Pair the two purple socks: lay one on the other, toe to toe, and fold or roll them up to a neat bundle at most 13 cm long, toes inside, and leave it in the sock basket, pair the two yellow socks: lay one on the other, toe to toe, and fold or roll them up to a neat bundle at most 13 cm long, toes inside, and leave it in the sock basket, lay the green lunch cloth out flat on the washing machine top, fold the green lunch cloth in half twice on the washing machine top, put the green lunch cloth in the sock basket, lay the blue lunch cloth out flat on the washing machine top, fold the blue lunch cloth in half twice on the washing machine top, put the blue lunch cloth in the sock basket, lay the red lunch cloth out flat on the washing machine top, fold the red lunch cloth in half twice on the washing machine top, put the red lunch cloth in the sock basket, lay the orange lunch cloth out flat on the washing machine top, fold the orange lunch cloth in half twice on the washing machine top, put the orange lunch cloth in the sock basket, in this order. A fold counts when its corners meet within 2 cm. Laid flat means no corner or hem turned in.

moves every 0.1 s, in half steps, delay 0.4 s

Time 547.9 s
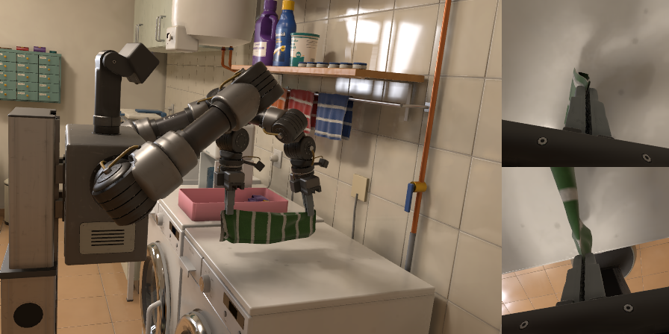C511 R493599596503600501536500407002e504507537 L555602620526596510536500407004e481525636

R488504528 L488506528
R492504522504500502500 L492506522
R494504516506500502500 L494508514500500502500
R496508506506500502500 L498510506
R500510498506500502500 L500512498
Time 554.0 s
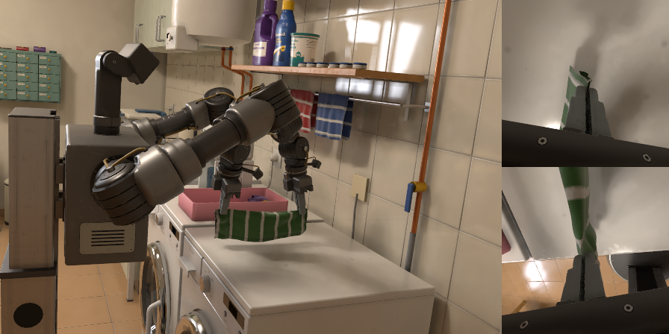C511 R488601609492595530534531411002e513515532 L550603633523597509537500407004e476525648

R492490516 L492492516
R496494508502500500500 L496496508
hold
hold
L500500498
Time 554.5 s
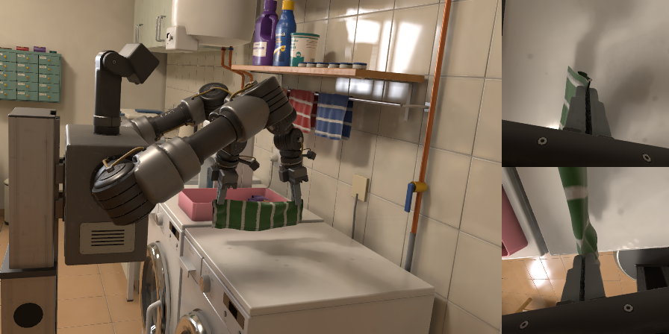C511 R484596617491594533534534412002e509514536 L547599641524597509536500407004e472523654

hold
R498500500
hold
hold
hold
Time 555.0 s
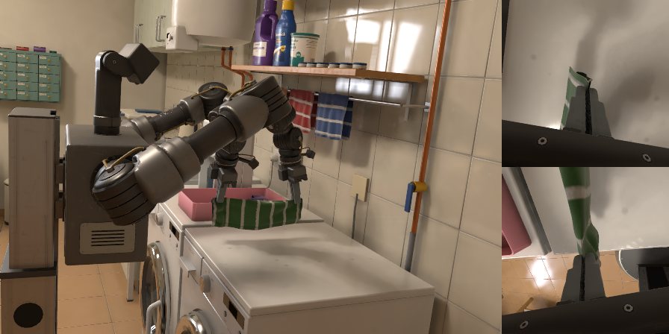C511 R484596617491594533534534412002e509514536 L547599642524597509536500407004e472523654

hold
hold
hold
hold
hold
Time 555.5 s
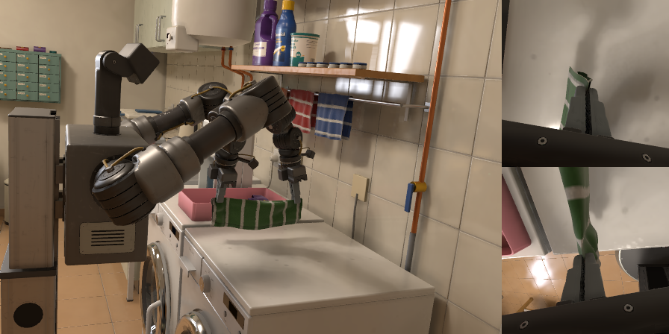C511 R484596617491594533534534412002e509514536 L547599642524597509537500407004e472523654

hold
hold
hold
R502500496498500500500 L502498496e500492492
R504500490 L504498490
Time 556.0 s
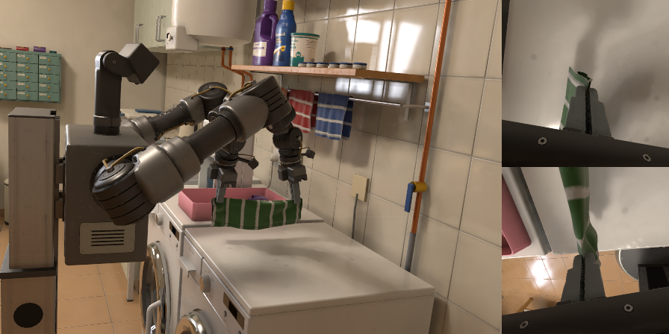C511 R484596617491594533534534412002e509514536 L547599642524597509537500407004e472523654

R506500482498500498500e500490490 L506498482
R510498474496500498500e500486484 L510498474502500498500
R512498466494500498500 L514498466
R516498460492500498500 L516498460
R518498456492500498500 L516500456500500498500
R518498454492500498500 L518500454
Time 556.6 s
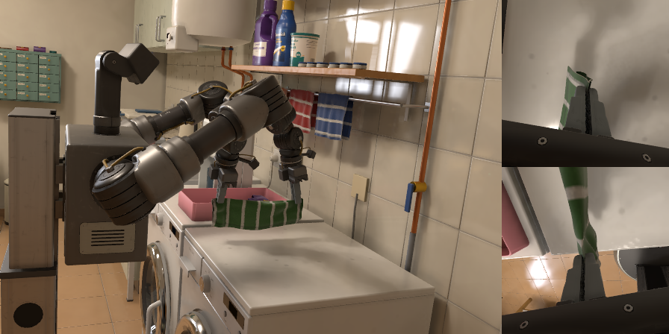C511 R485596615492594532534533412002e509513535 L548599640524597509537500407004e473522651

R518498452492500496500 L518498452500500496500
R518500452492500496500 L520498452
R518500454492500496500 L518498454502500498500
R518500454492500498500 L518500454502500498500
R518500454492500498500 L518500454
